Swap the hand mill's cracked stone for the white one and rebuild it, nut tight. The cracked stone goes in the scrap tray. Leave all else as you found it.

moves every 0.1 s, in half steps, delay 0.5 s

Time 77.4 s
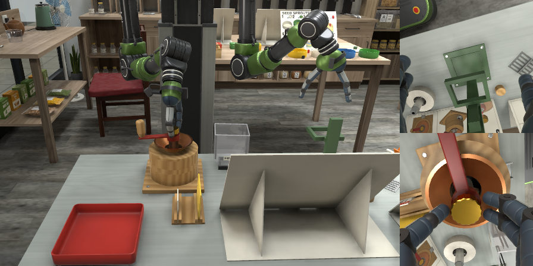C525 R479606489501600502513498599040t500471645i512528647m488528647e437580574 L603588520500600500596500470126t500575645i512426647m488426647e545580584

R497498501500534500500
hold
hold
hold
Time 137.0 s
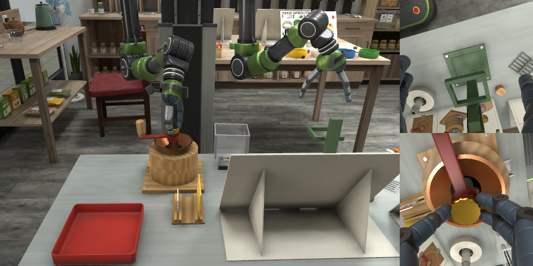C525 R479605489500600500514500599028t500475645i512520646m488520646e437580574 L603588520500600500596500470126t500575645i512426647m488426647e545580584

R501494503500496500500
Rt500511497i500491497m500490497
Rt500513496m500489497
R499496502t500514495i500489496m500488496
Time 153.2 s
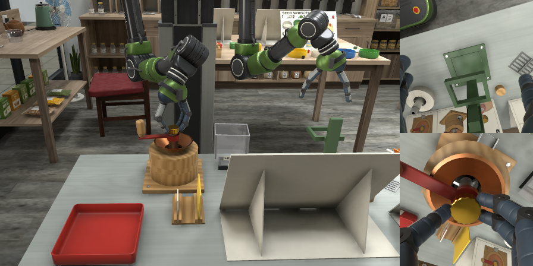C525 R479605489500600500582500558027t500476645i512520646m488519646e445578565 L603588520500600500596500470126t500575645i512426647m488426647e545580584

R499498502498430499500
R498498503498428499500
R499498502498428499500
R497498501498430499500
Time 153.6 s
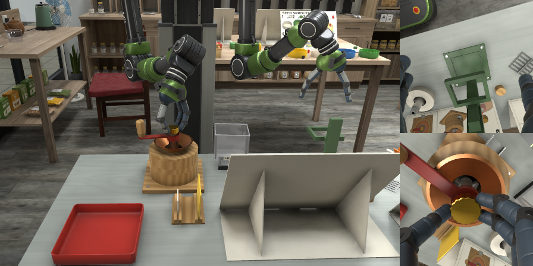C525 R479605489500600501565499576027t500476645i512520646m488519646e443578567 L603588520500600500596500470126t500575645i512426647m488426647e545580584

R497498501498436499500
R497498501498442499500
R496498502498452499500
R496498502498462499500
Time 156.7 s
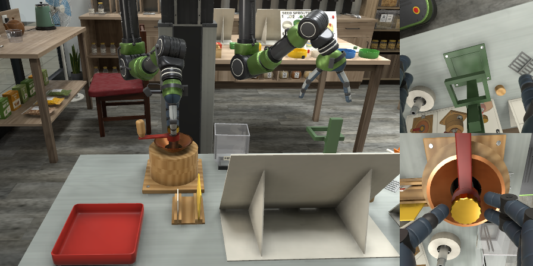C525 R479605489501600501495499600042t500470645i512529647m488529647e435580576 L603588520500600500596500470126t500575645i512426647m488426647e545580584

R499498502502554501500
R499498502502526501500
hold
R499498502500502500500
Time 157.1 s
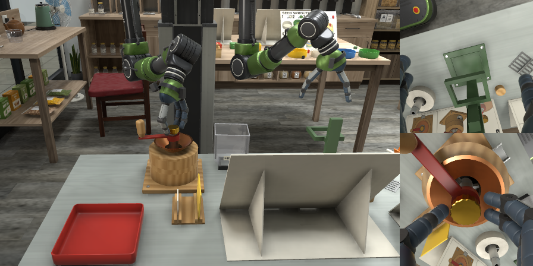C525 R479605489501600500560499580042t500470645i512529647m488529647e440579570 L603588520500600500596500470126t500575645i512426647m488426647e545580584

hold
Rt500504500i500496500m500495500
Ri500495500
Rt500504500i500495500m500495500
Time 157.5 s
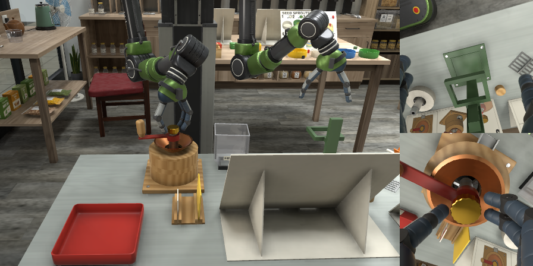C525 R479605489500600500582500558042t500470645i512529647m488529647e444578565 L603588520500600500596500470126t500575645i512426647m488426647e545580584

Rt500504500i500495500m500494500
Rt500499500i500495500m500495500
Rt500499500i500495500m500494500
Ri500495500m500499500
Rt500503499i500499499m500497499
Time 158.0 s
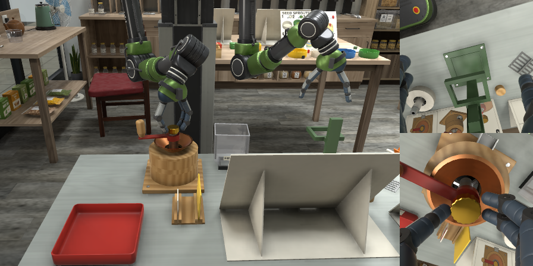C525 R479605489500600500582500557036t500473645i512526647m488526647e445578564 L603588520500600500596500470126t500575645i512426647m488426647e545580584

R497500501t500509498i500495498m500494498
Rt500514496i500491497m500489496
R497500501500498500500t500515496i500489497m500488496
R499498502500488500500i500488497m500487496
R498498503500476500500t500514496
R498498503500460500500i500489496
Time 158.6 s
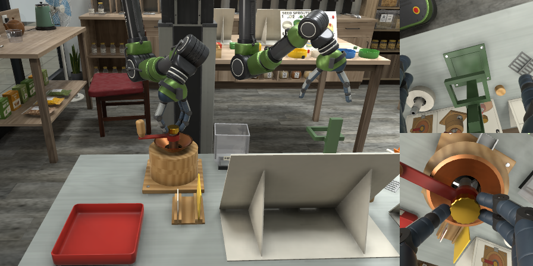C525 R479605489500600500582500557030t500474645i512521646m488521647e445578564 L604588520500600500596500470126t500575645i512426647m488426647e545580584

R498498503500446500500
R499500502498438499500
R499500502498432499500
R499500502498430499500
R499498502498430499500
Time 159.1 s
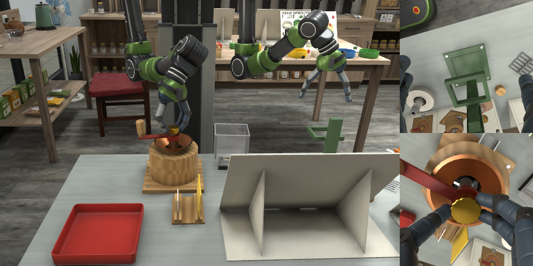C525 R479605489500600500578500562028t500475645i512520646m488520646e444578565 L603588520500600500596500470126t500575645i512426647m488426647e545580584

R499498502498430499500
R499498502498430499500
R499498502498434499500
R499498502500442500500
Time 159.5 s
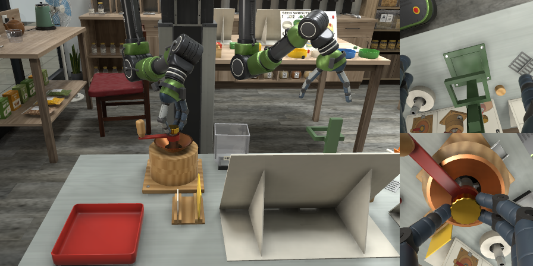C525 R479605489500600501553499585027t500475645i512520646m488519646e441579569 L603588520500600500596500470126t500575645i512426647m488426647e545580584

R499498502500452500500
R499498502500462500500
R499498502498476499500
R499496502
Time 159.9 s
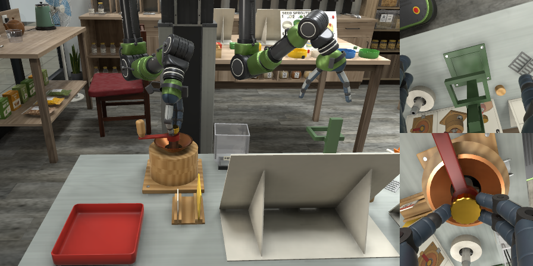C525 R479605489500600500514500599027t500475645i512520646m488519646e437580574 L603588520500600500596500470126t500575645i512426647m488426647e545580584

hold
R499496502500498500500
hold
hold
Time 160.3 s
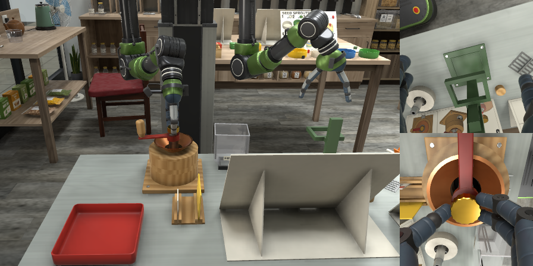C525 R479605489500600501484499599027t500475645i512520646m488519646e435580576 L603588520500600500596500470126t500575645i512426647m488426647e545580584

hold
R499498502
R499500502t500511497i500492498m500491497
Rt500504499i500497499m500497499
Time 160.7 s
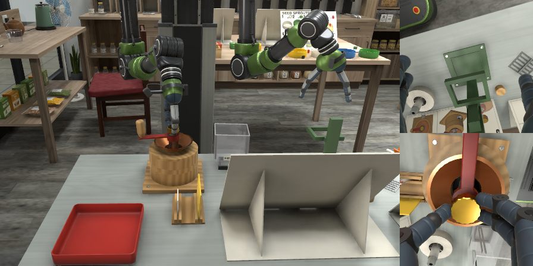C525 R479605489500600500479500598027t500475645i512519646m488519646e435580576 L603588520500600500596500470126t500575645i512426647m488426647e545580584

Rt500499500i500501500m500501500
Rt500498500i500502500m500502500
Rt500497500i500503500m500503500
Rt500496500i500504500m500504500
Rt500495500i500507500m500508500
Rt500498500m500506500
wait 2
R499498502500504500500
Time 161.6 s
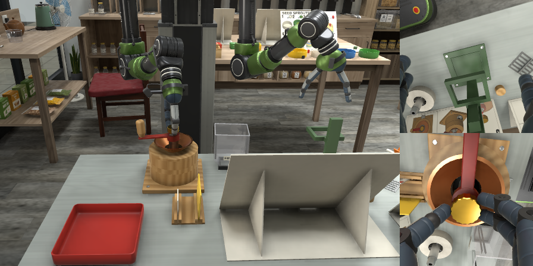C525 R479605489500600500478500598032t500473645i512522646m488522647e435580576 L603588520500600500596500470126t500575645i512426647m488426647e545580584

R499498502500524500500
R499498502500548500500
R501500503500582500500
R499500502500606500500
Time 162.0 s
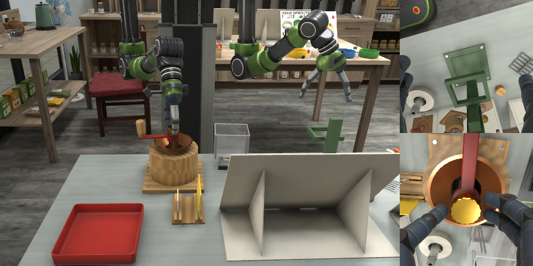C525 R479605489500600500478500598042t500469645i512529646m488529647e435580576 L603588520500600500596500470126t500575645i512426647m488426647e545580584

R500498500500622500500
R500498500499624502500
R500498500499610502500
R499498502499588502500
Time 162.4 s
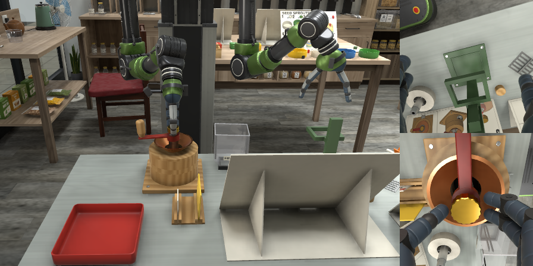C525 R479605489500600501495499600042t500469645i512529646m488529647e435580576 L603588520500600500596500470126t500575645i512426647m488426647e545580584

R499498502499554502500
R499498502500526500500
hold
R499500502500502500500
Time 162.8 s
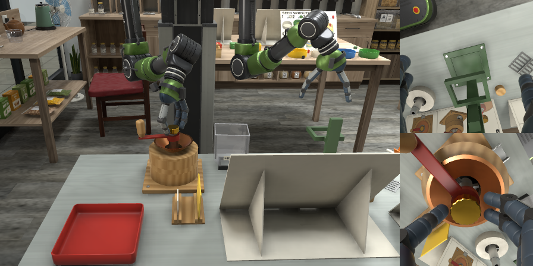C525 R479605489501600501560499580042t500469645i512529646m488529647e440579570 L603588520500600500596500470126t500575645i512426647m488426647e545580584

hold
Rt500503500i500496500m500495500
Rt500504500i500495500
Rm500495500
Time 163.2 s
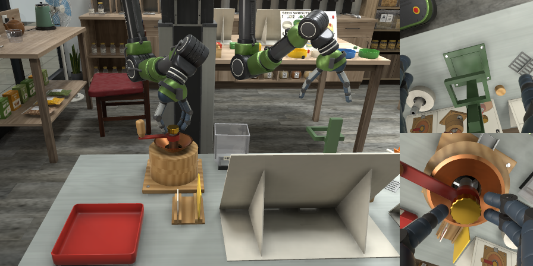C525 R479605489500600500582500558042t500469645i512529646m488529647e444578565 L603588520500600500596500470126t500575645i512426647m488426647e545580584

Rt500504500i500495500m500495500
Rt500504500i500496500m500495500
Rt500499500i500496500m500495500
Ri500496500m500498500
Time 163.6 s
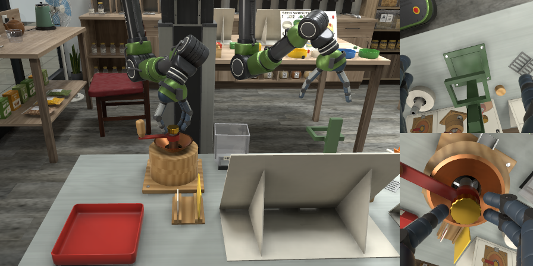C525 R479605489500600500582500557040t500471645i512528646m488527647e445578565 L603588520500600500596500470126t500575645i512426647m488426647e545580584

Ri500495500m500500499
R499498502500498500500t500503500i500499500m500497499
R497498501500488500500t500509498i500495498m500493498
R497498501500476500500t500514496i500491497m500489497
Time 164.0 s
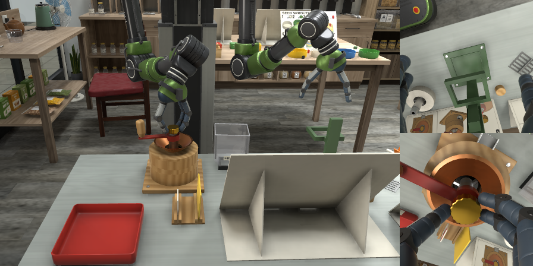C525 R479605489500600500582500557031t500474645i512522646m488522647e445578565 L603588520500600500596500470126t500575645i512426647m488426647e545580584

R497500501500460500500
R497498501500446500500t500510497m500491497
R499498502500438500500
R499498502498432499500t500509498
R499498502498430499500
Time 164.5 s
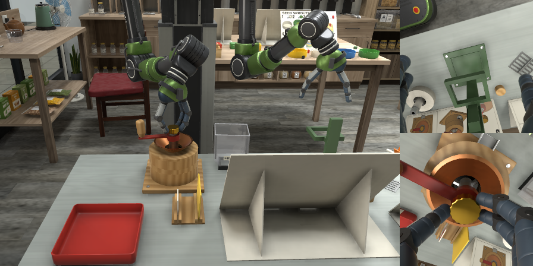C525 R479605489500600500580500560029t500474645i512520647m488520646e444578565 L603588520500600500596500470126t500575645i512426647m488426647e545580584

R499498502498430499500
R499498502498430499500
R499498502498430499500
R499498502498434499500
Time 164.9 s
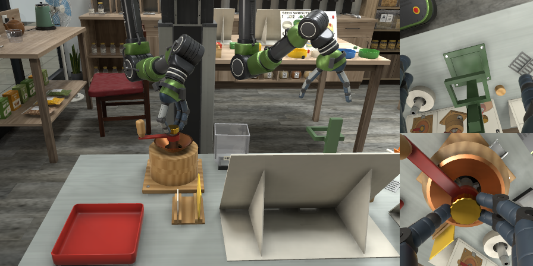C525 R479605489500600501557500582028t500475645i512520646m488520646e442579568 L603588520500600500596500470126t500575645i512426647m488426647e545580584

R499498502498442499500
R499498502500452500500
R499498502500462500500
R500496500500476500500
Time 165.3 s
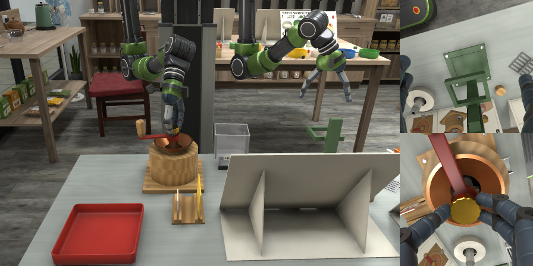C525 R479605489500600500519500598028t500474645i512520646m488520646e438579573 L603588520500600500596500470126t500575645i512426647m488426647e545580584

R500494500
hold
Rt500511497m500490497
Rt500513496i500489496m500489497
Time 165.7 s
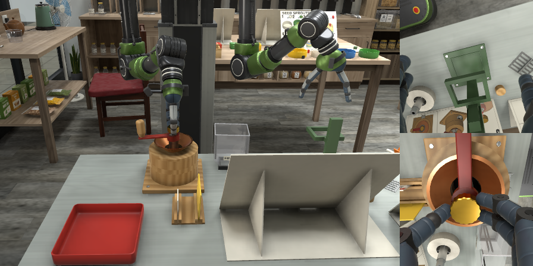C525 R479605489500600500486500599028t500474645i512520646m488520646e435580576 L603588520500600500596500470126t500575645i512426647m488426647e545580584

Rt500514496i500488496m500488497
Rm500487496
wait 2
R499498502
Rt500510497i500491497m500490497
R499500502t500503499i500497499m500497499
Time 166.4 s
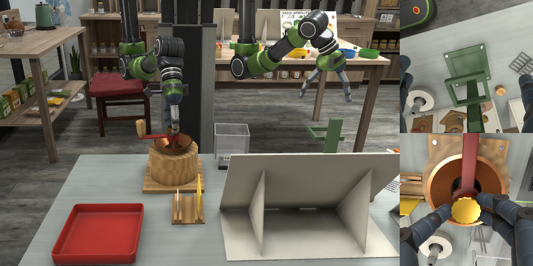C525 R479605489500600500479500598028t500475645i512520647m488520647e435580576 L603588520500600500596500470126t500575645i512426647m488426647e545580584

Rt500499500i500501500m500501500
Rt500498500i500502500m500502500
Rt500497500i500503500m500503500
Rt500496500i500504500m500504500
Rt500495500i500507500m500508500
Rt500498501i500505500m500506500
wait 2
R499498502500504500500t500501500
R499498502500522500500
R499498502500548500500
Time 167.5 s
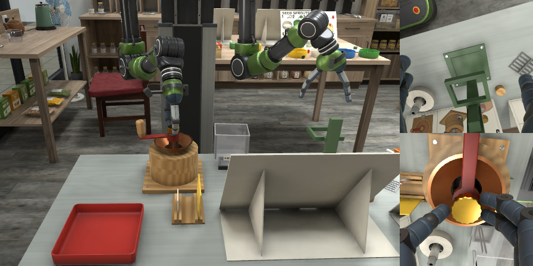C525 R479605489500600500479500598038t500470645i512526647m488525647e435580576 L603588520500600500596500470126t500575645i512426647m488426647e545580584

R499500502500580500500
R499500502500606500500
R499498502500622500500
R499496502497626501500
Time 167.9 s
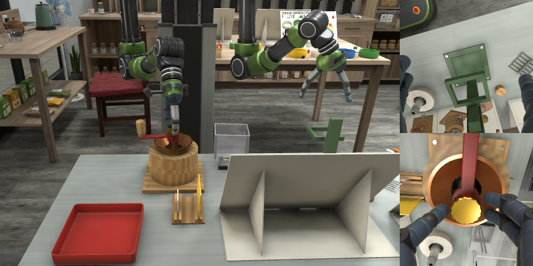C525 R479605489500600500479500598042t500470646i512529647m488529647e435580576 L603588520500600500596500470126t500575645i512426647m488426647e545580584

R500496500497610501500
R500498500499588502500
R499498502502554501500
R499498502502526501500
